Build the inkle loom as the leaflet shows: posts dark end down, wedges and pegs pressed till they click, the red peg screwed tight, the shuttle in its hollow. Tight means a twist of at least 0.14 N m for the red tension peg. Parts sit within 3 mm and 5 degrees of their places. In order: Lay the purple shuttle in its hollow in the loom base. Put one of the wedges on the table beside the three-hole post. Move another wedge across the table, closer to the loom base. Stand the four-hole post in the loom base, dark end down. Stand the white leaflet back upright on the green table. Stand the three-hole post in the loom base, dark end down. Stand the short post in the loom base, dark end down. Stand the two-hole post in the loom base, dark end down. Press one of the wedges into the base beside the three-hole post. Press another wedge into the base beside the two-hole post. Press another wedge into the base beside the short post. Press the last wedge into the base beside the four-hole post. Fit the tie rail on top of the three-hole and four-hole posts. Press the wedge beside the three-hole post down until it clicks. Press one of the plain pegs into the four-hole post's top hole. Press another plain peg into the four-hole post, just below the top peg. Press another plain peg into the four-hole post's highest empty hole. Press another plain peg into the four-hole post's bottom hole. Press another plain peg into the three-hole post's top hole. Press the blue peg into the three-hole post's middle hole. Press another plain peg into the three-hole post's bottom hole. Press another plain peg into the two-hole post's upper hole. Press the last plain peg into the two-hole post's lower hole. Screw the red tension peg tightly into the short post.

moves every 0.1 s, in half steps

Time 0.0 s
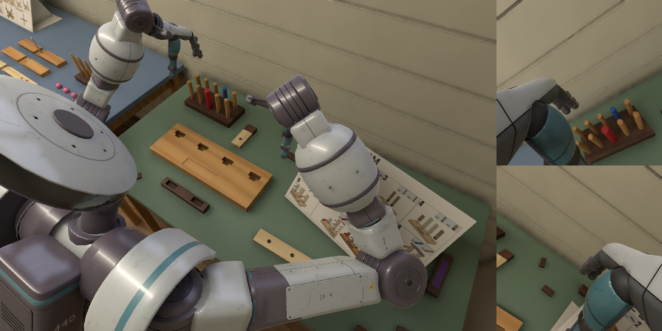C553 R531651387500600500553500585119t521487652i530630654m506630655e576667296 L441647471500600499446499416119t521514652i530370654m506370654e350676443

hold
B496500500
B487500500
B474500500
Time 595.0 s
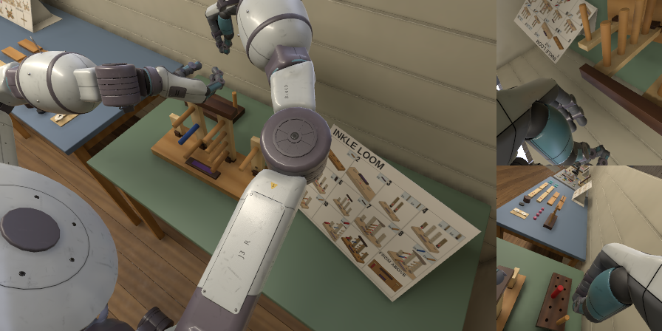C553 R480622453500600499434501575000t519551653i525563655m509556578e519596330 L468619419530515594413464533028t521466653i534418655m509418654e321617398

hold
hold
L501502502
L499504509498500501500t500501500i500499500m500499500
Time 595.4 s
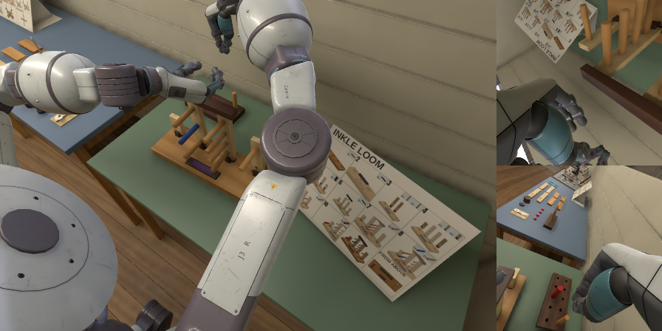C553 R480622453500600499434500575000t519551653i525563655m509556578e519596330 L468619419530515594413464533028t521466653i534418655m509418654e321617398

L496512523492502501500
L493522543482502504500
L489534566474504505500t500501500
L487542584468504506500
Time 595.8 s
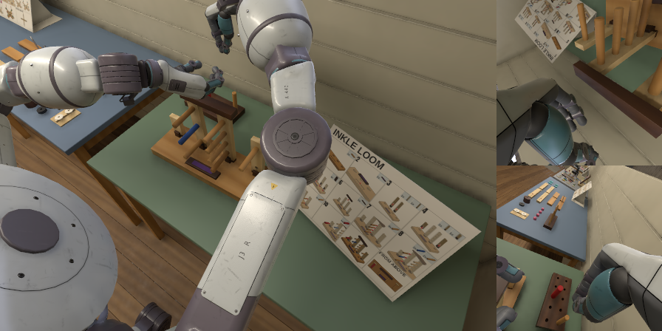C553 R480621453500600499434500575000t519551653i525563655m509556578e519596330 L466624427530525592414466538030t521467653i534417655m509417654e319618397

L485552596464504507500
L488556599462502508500
L492560599460500507500e514504508
L499564594459498505500
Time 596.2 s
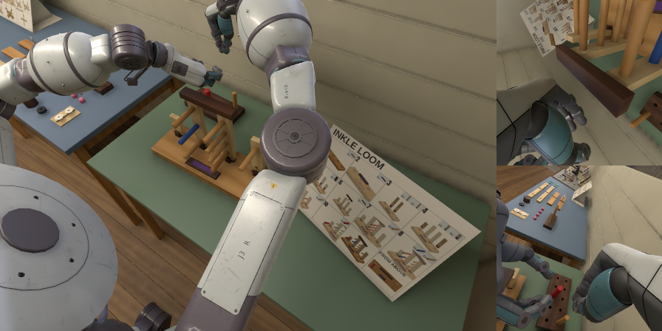C553 R479622453500600499434500575000t519551653i525563655m509556578e519596330 L464636445530550581416473547030t521467653i534417655m509417654e319621398

L505566588461494504500
L514574576463488503500
L523576566465484503500
L528576558466480500500e559510527
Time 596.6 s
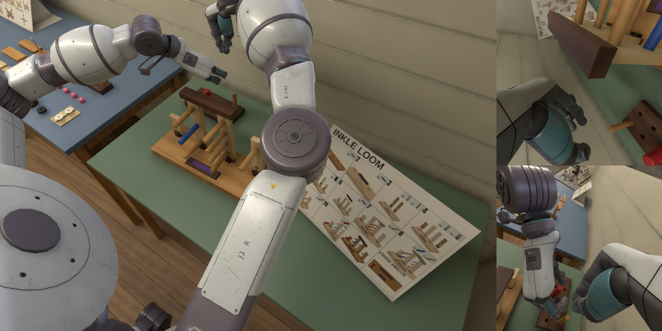C553 R479622453500600499434500575000t519551653i525563655m509556578e519596330 L466651461524570567413484547030t521467653i534417655m509417654e327624402

L532572550466476500500e556510524
L533568543468476499500e558510523
L535564536470474500500e559510521
L536554533472474500500e558504519
